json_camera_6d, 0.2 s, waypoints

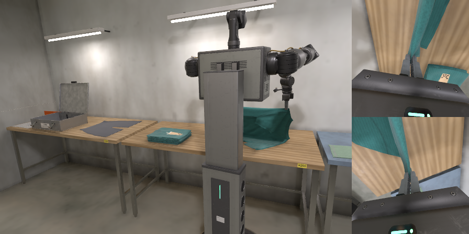R 842 -69 1706, 13 93 33, 54 -35 77, 4. L 332 -118 2044, 13 93 33, -54 35 -76, 5. Base. Camera 646, -6 -97 -23
{"right": {"position": [0.842, -0.069, 1.706], "rotation": [-0.831, -0.076, 0.551, 0.540, -0.347, 0.767], "gripper": 0.004}, "left": {"position": [0.332, -0.118, 2.044], "rotation": [0.829, 0.081, -0.553, -0.543, 0.349, -0.764], "gripper": 0.005}, "base": [0.000, 0.000, 0.000]}

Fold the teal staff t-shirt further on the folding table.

{"right": {"position": [0.842, -0.069, 1.706], "rotation": [-0.831, -0.075, 0.551, 0.540, -0.348, 0.767], "gripper": 0.006}, "left": {"position": [0.332, -0.118, 2.045], "rotation": [0.829, 0.082, -0.553, -0.544, 0.350, -0.763], "gripper": 0.000}, "base": [0.000, 0.000, 0.000]}
